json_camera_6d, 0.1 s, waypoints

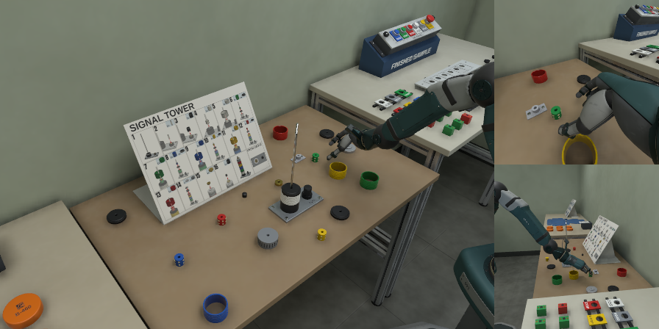R 285 -51 1340, -63 51 58, 24 -58 77, 47, tips 15 5 125, 15 89 126, 6 43 74. Base. Camera 827, 1 -80 -61
{"arm": {"position": [0.285, -0.051, 1.340], "rotation": [-0.737, -0.629, -0.246, 0.241, -0.585, 0.775], "gripper": 0.047, "thumb": [0.015, 0.005, 0.125], "index": [0.015, 0.089, 0.126], "middle": [0.006, 0.043, 0.074]}, "base": [0.000, 0.000, 0.000]}

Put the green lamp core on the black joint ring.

{"arm": {"position": [0.278, -0.048, 1.346], "rotation": [-0.739, -0.624, -0.251, 0.234, -0.588, 0.774], "gripper": 0.032, "thumb": [0.015, 0.016, 0.125], "index": [0.015, 0.079, 0.126], "middle": [0.006, 0.044, 0.074]}, "base": [0.000, 0.000, 0.000]}
